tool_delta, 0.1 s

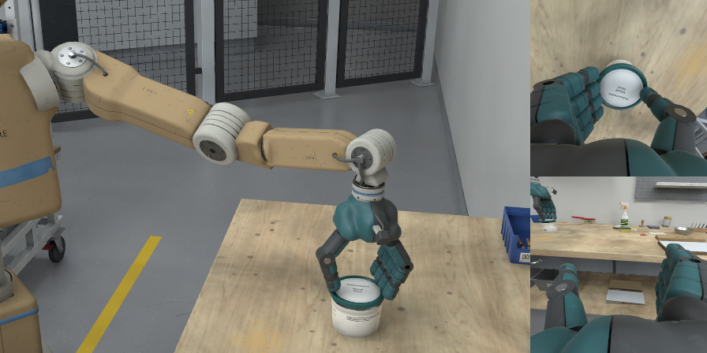R -465 794 800, 99 7 -8, -8 -2 -100, 156, tips 0 -96 181, 43 93 184, 14 93 184, -14 93 184, -43 93 184. L 197 760 1287, -1 100 2, -99 0 -17, 73, tips 0 54 180, 43 -45 184, 14 -45 184, -14 -45 184, -43 -45 184. Camera 868, 1 39 92, 100 -1 0

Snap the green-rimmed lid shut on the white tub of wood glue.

R500500500500500500500 L501500504500500500485t500487499i500506499m500506499r500506499l500506499
